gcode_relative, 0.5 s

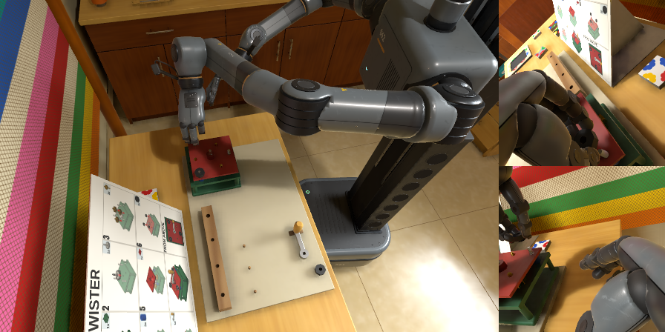R 526 -115 115, -9 80 -60, 100 9 -3, 96, tips 17 -13 122, 29 106 123, 6 107 125, -18 107 121. L 633 60 151, 0 0 -100, 6 -100 0, 18, tips 17 -28 123, 25 -63 125, 6 -63 124, -13 -42 57. Base. Camera 508 615 827, -4 -55 -84, -100 4 2

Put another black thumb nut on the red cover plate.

T2 G91 G1 X0.9 Y-3.7 Z-18.9 A-0.2 B-0.3 C1.3 S3.4
T2 M100 (thumb) -0.4 5.4 2.1
T2 M100 (index) 0.0 -1.2 0.9
T2 M100 (middle) 0.0 -1.3 0.4
T2 M100 (ring) -0.2 -1.3 -1.0
